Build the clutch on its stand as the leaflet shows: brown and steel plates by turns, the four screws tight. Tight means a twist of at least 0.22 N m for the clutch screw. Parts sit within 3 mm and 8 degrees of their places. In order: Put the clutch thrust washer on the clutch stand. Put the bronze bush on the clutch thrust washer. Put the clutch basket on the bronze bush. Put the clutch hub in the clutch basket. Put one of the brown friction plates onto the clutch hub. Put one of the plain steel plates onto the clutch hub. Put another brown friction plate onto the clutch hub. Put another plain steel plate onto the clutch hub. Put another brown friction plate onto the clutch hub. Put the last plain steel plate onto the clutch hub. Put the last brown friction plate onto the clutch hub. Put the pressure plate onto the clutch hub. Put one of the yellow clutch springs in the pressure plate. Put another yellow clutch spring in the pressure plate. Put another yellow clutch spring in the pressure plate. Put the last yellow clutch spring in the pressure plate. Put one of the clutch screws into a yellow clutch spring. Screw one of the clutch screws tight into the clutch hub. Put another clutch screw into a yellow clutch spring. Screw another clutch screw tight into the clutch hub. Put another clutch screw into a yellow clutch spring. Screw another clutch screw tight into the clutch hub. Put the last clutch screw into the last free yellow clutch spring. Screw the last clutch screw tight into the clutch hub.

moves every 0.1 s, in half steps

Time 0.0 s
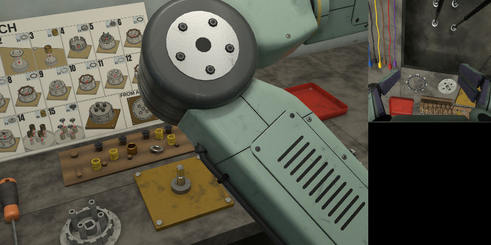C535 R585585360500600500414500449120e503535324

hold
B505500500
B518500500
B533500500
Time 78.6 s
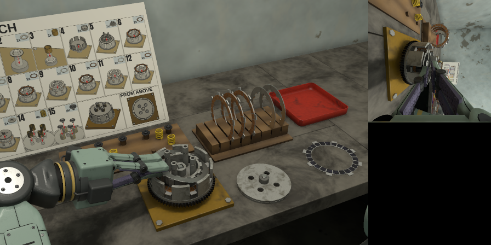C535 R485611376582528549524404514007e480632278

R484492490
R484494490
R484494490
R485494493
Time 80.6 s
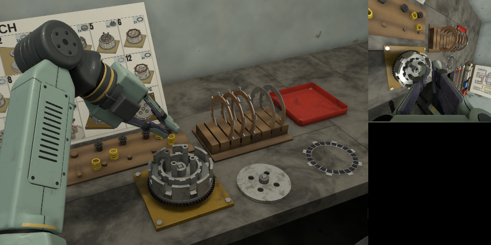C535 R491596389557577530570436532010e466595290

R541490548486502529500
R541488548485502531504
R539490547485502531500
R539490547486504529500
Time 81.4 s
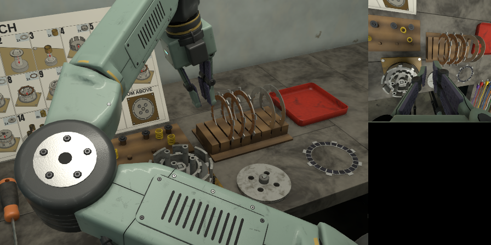C535 R509592410518598509590480538014e471564321

R550506565487504525500
R547510560490502524500
R538512549494502519500
R528514537496502513500
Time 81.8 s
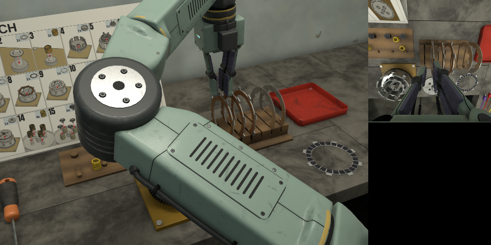C535 R519595422503600501593497537014e481556339

R514514520497500508500
R506510506
R502506501
hold
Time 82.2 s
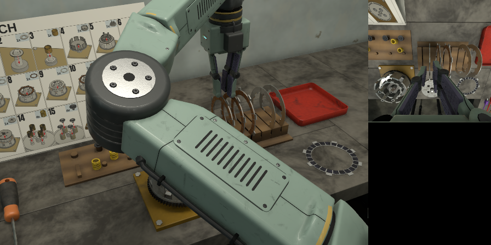C535 R520597424501600501593499537014e483556343

hold
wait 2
R500502500
R500506500499500502503
R500510500499500502503
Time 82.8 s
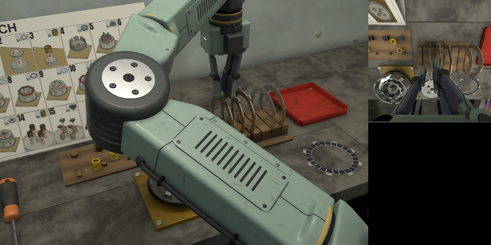C535 R520598424500600500593500537017e483556343

R501514498500502500503
R501516498500502500496
R500518500
R499514502
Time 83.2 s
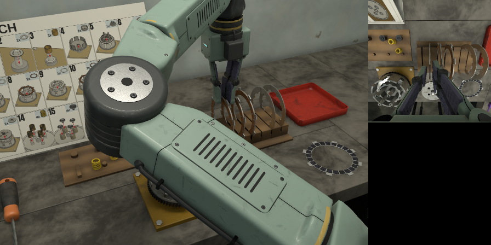C535 R520601424500600500593500536013e483557343

R500508500
hold
R500502500
hold
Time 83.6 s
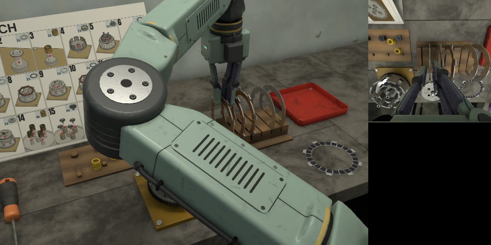C535 R520602424500600500593500536013e482558343

hold
R500500500500500500487
hold
hold
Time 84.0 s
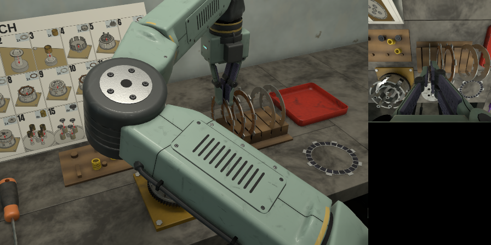C535 R520602424500600500593500536002e482558343

hold
hold
hold
hold
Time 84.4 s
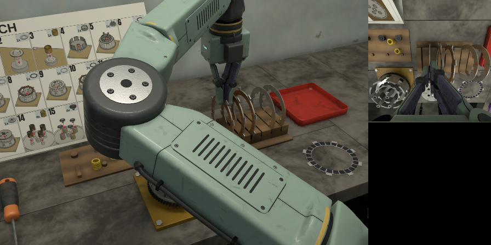C535 R520602424500600500593500537001e482558343

hold
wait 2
R500494500
R500488500
R501476498
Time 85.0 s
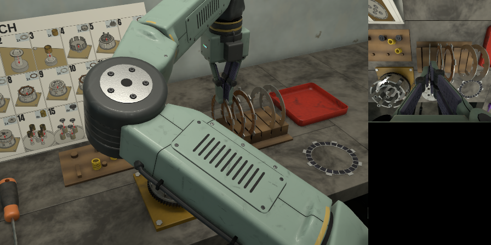C535 R520601424500600500593500537001e483558343

R501468498
R498454499
R497448497501500498500
R492450491503498492500
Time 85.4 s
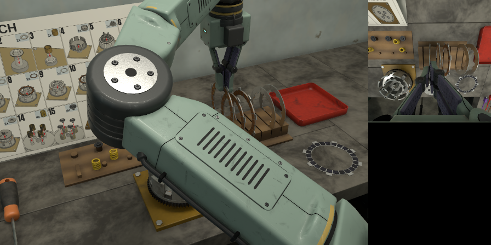C535 R520592423500600501593499536001e484554343

R484458484506496487500
R472472476512494483500e465518452
R465482467517492476500
R462486462518490472500
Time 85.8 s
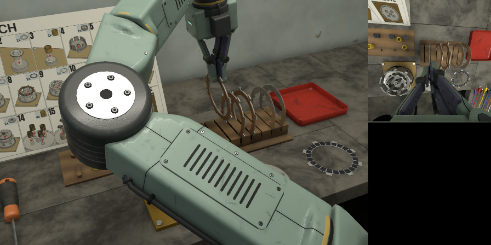C535 R514585418513599510590484540001e477556333

R460486461516490472500
R462488464516492472500
R463490464518492472500
R462494462518490472500
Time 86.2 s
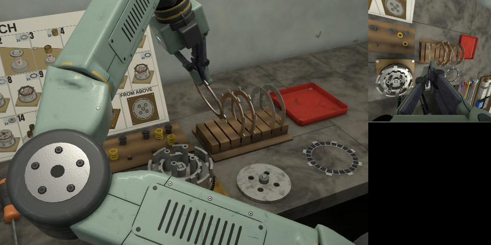C535 R506582410532592524582461542001e469567316

R465496461516490472500
R467502459516492472500
R469508454518492472500
R470512450518490472500
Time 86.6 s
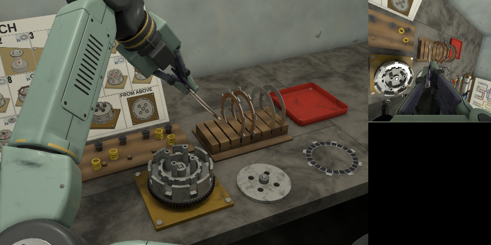C535 R499583401547579538568439541001e465581300

R472514451518490472500
R474518453518492472500
R474520453518492472500
R475520454518492472500
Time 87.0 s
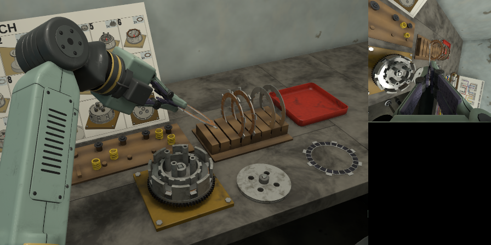C535 R493586390559562552551422535001e467600285

R475520454518492472500
R478520459518492472500
R478522459518492472500
R482524460515492475500
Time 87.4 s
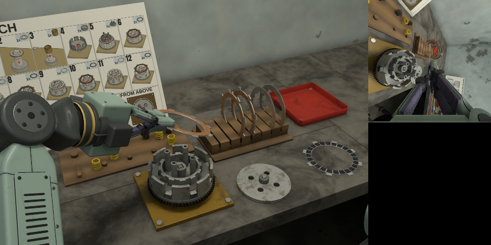C535 R488591381566541564531409526001e475619274

R487526462511494480500
R496528469506496487500
R499530477504498493500
R501526485
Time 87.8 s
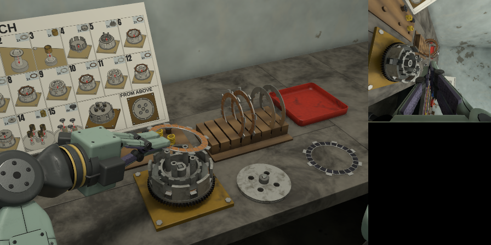C535 R486597374567529569520404521001e483632268

R501516492
R501508496
hold
R500500500
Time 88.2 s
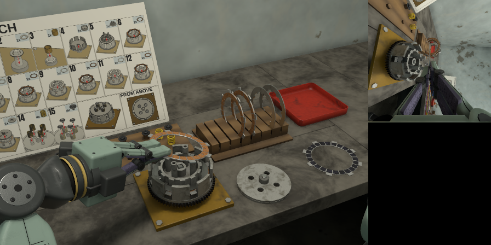C535 R487599373567529568520404521001e484633268

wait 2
R500502500
R500506500
R502510501
R502512501
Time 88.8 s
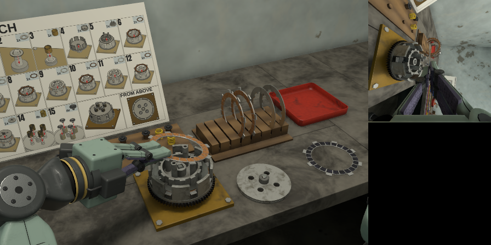C535 R487600373567529568520404521001e485634268

R502512501
R501512503501498498500
R499512502
R500512500
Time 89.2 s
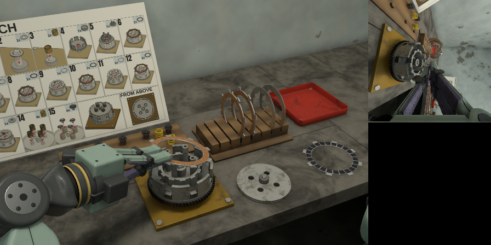C535 R487603373567528569519404521001e486636267

R500510500
R500512500
R499512502
R499512502502500501500
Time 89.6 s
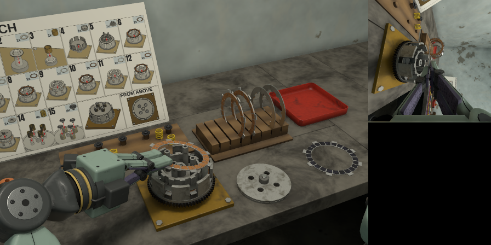C535 R487605373567528569519404521001e487638267

R500512500
R498512499
R498512499
R500512500
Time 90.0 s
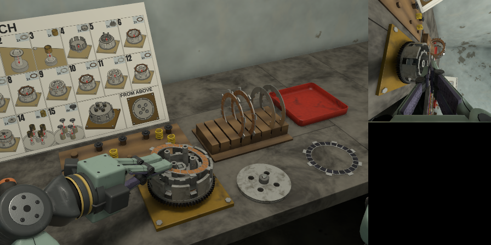C535 R487608373567528569519404520001e489639268

R500510500
R500510500
R498510499
hold
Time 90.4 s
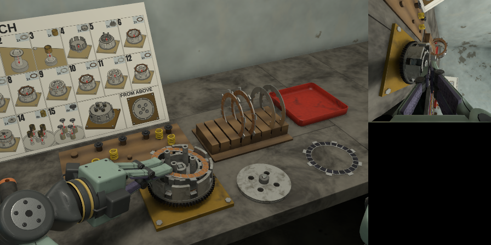C535 R487610373567528569519404520001e490641267

R500502500
hold
hold
R500498500
hold
